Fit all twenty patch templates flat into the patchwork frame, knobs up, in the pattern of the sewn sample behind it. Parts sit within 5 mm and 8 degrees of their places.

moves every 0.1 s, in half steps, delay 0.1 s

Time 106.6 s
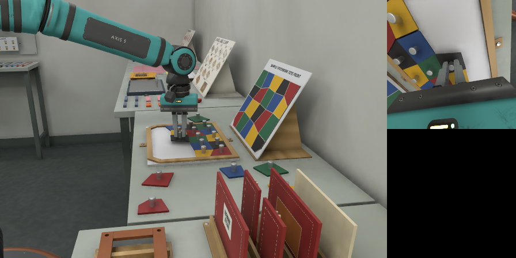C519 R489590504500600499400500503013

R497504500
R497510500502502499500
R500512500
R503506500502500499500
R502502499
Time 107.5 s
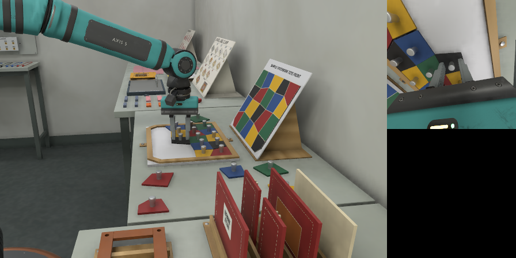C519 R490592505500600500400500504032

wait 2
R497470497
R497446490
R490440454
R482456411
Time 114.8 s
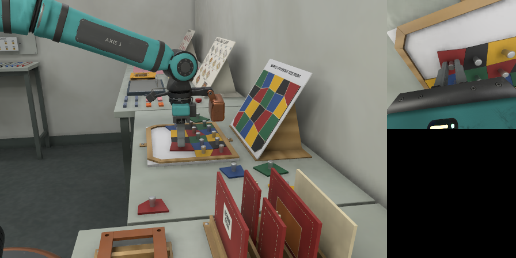C519 R491592490500600500492500600028

hold
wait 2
R497470500
R498448507500498500500
R505442545502478499500
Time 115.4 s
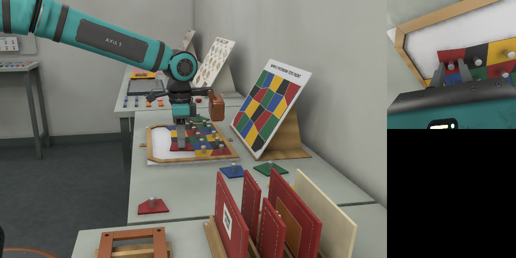C519 R491592490500600500491500600032

R514460590500456500500
R521480627500436500500
R524492643501426502500
R523496649501422502500
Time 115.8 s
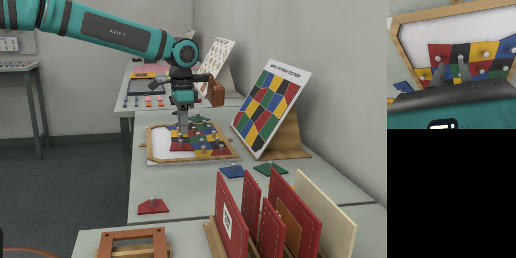C519 R492584499501600500477500597032

R523498649501420502500
R523500652500420500500
R523500649502420499500
R522500650503420500500
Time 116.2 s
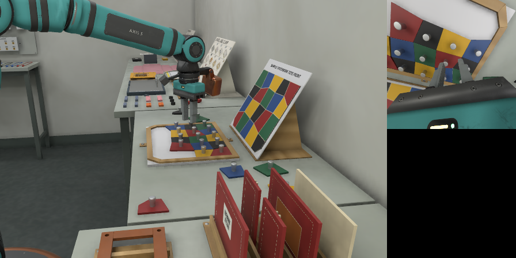C519 R497583526500600499433500574032

R523498649503420500500
R523500649501422502500
R523500642500426500500
R519500621500436500500
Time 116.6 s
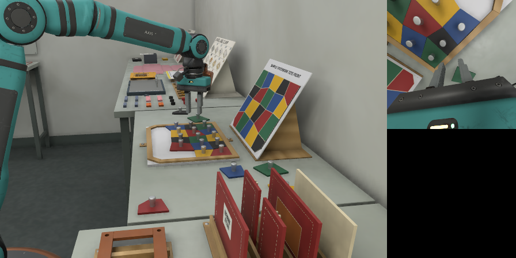C519 R501584551500600500407500537032

R515498594503450500500
R509496555503470500500
hold
hold
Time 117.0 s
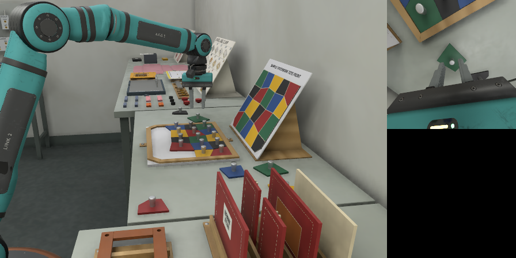C519 R504584569500600499400500506032

R498498501
hold
hold
hold
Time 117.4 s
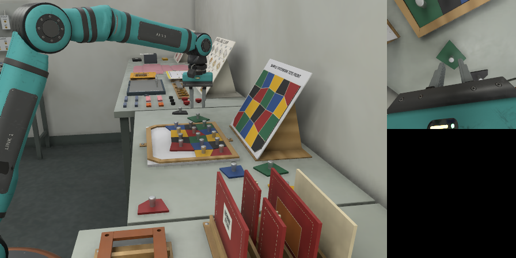C519 R504584570500600500400500504032

R499526498
R499552498
R499560498500498500500
R499546498
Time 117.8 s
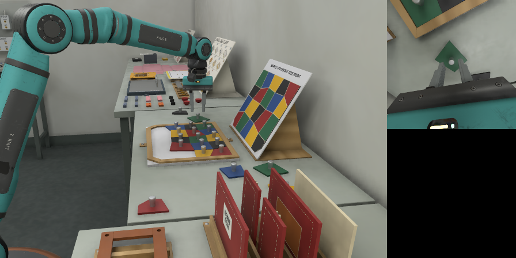C519 R504589570500600500400500504032

hold
R497506497
hold
R497498497500500500468
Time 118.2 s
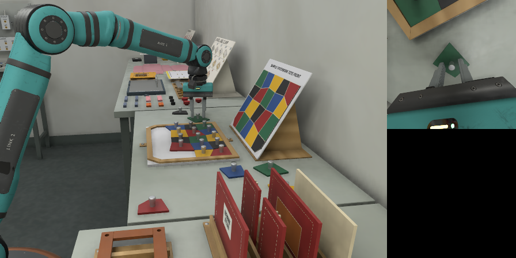C519 R504594570500600500400500504032

hold
hold
hold
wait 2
R498470494500502500500
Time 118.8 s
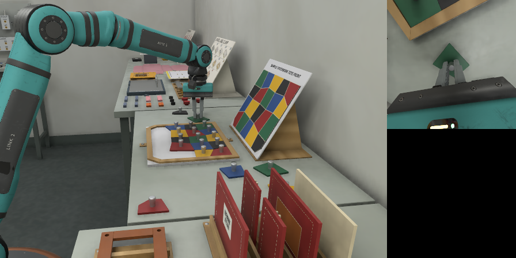C519 R504594570500600500400500503013

R496446485499508498500
R491428451500528497500
R485434412502552499500
R481452376500574500500
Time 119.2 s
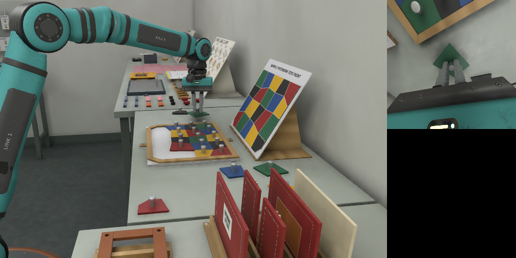C519 R504587566500600500401500512013

R479472360500586500500
R479488354498592501500
R478496353499594498500
R477496351499594498500
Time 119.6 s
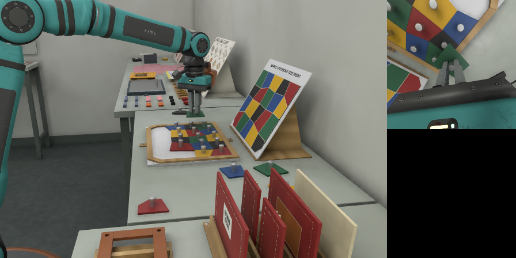C519 R501582543500600500418500557013

R477496351499592498500
R477496351500592500500
R477498351498594501500
R477498351498594501500
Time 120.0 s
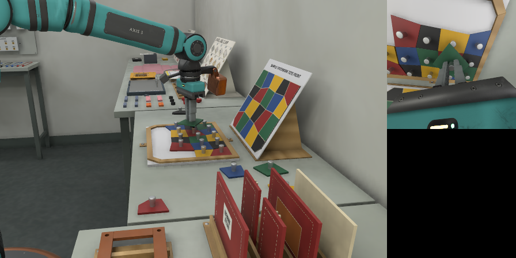C519 R497582519500600501459499591013

R478498353497594500500
R478498353497592500500
R478498353497592500500
R480506362497586500500
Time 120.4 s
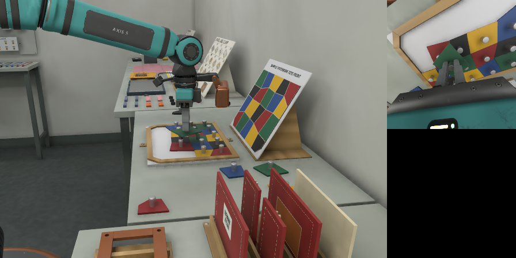C519 R494582495500600500512500599013

R481516379499576498500
R487528418499550498500
R493536457
R497532484498508501500
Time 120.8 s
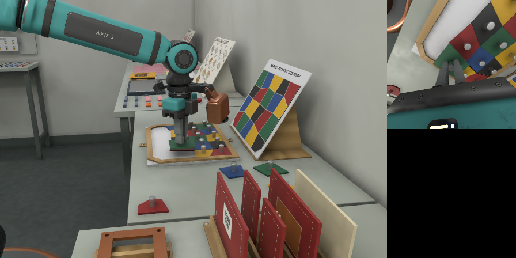C519 R491585476500600500549500587013

R500524497
hold
hold
R497498500
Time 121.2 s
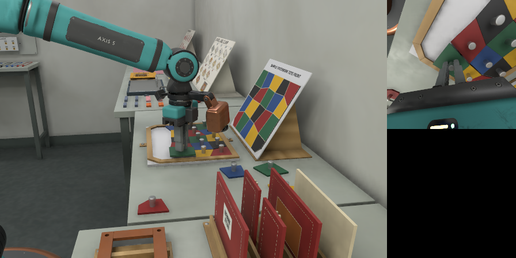C519 R491589476499600500551501586013

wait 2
R499504498500500497500
R499510498
R500512500
R502508499
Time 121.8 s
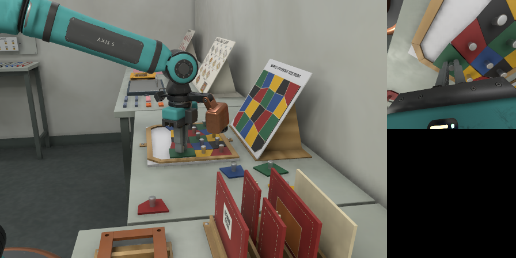C519 R491591476500600500551500586013

hold
R500500497500500500519
hold
hold
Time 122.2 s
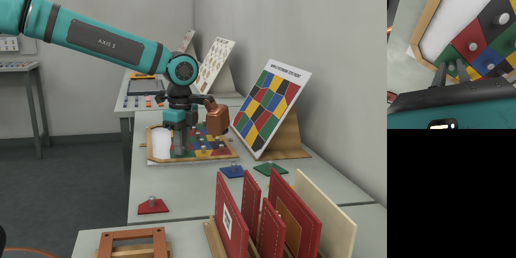C519 R492592476501600500551500586025

R497498500
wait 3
R499472498
R497448490
R489442452502494499500
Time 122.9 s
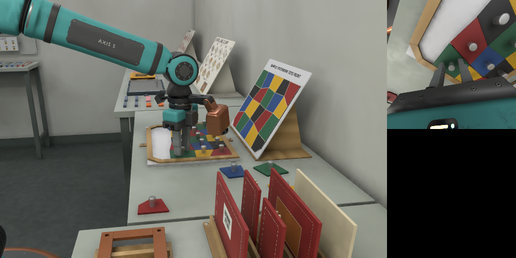C519 R492591476500600500551500586032

R479456408502488499500
R470478372500480500500
R468490356500478500500
R468496350500476500500
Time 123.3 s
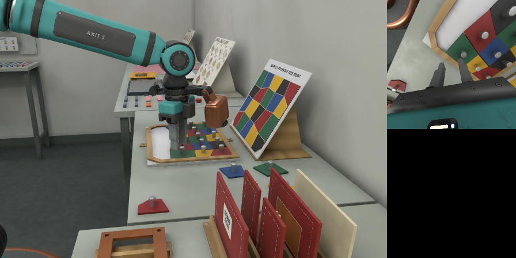C519 R489584464501600500546499589032

R468500350500476500500
R468500350497476500500
R468500350497476500500
R467500352497476500500
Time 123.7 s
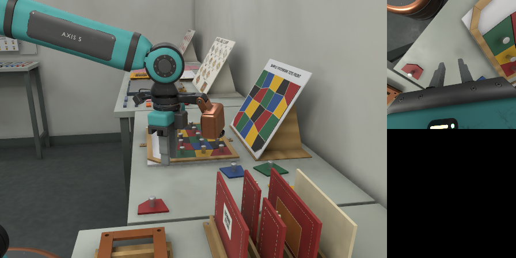C519 R485584440501600501534499594032

R469500358497478500500
R472500378497480500500
R478498404497484500500
R486498442
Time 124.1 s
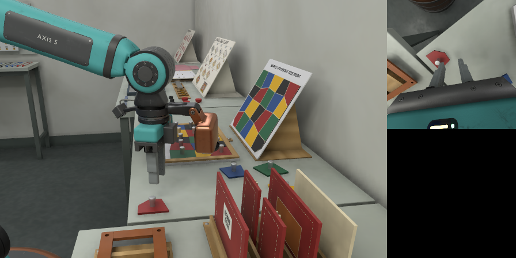C519 R480584417501600501521499598032

R492498471
hold
hold
hold
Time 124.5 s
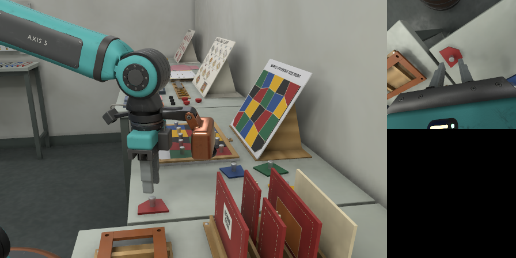C519 R478584409501600500517499599032

hold
hold
R498500501
R500500503
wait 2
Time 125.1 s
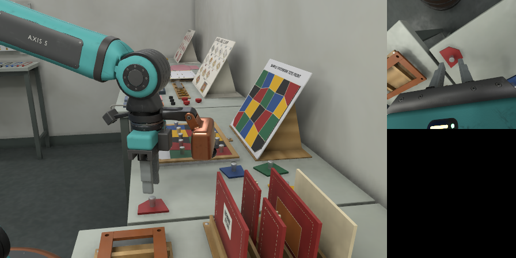C519 R478584409501600500517500599032

hold
R498526501
R498552501
R498562501
R498546501
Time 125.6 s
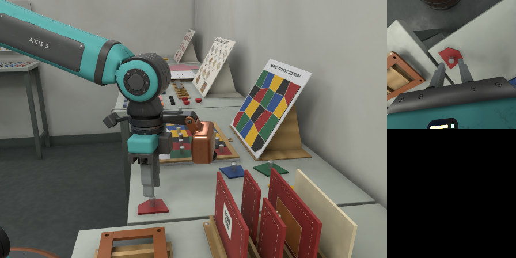C519 R478588409501600500517500599032

R497524500
hold
hold
R498500501500500500468
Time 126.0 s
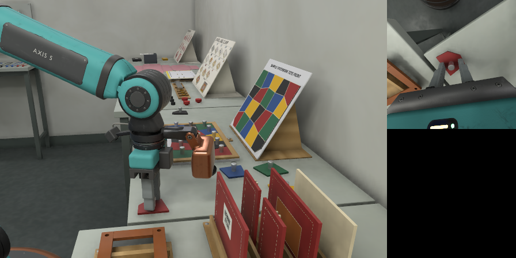C519 R478594409501600500517500599032

R498498501
hold
hold
hold
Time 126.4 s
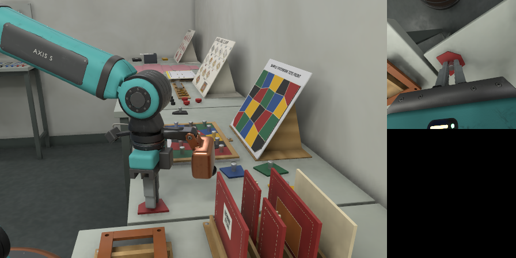C519 R478594409500600500517500599013

hold
R498472504
R497448515
R496432549500498500500
R493436589
R492454623
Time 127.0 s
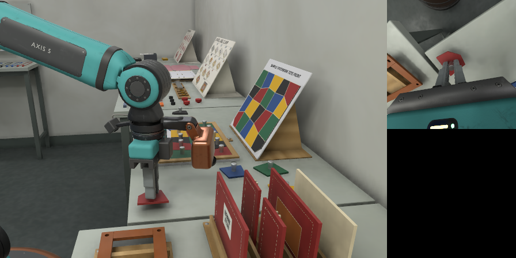C519 R478588412501600500517500599013

R490472643501498502500
R490488653
R489496657503498500500
R489498657
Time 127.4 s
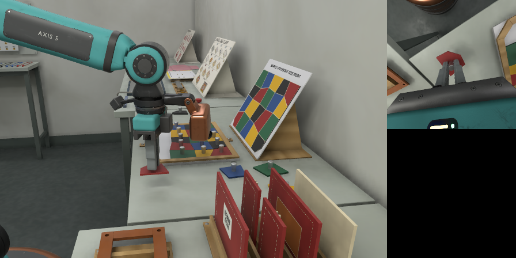C519 R477582433500600499516501599013

R489498657
R489498657503498500500
R489500657
R489500657
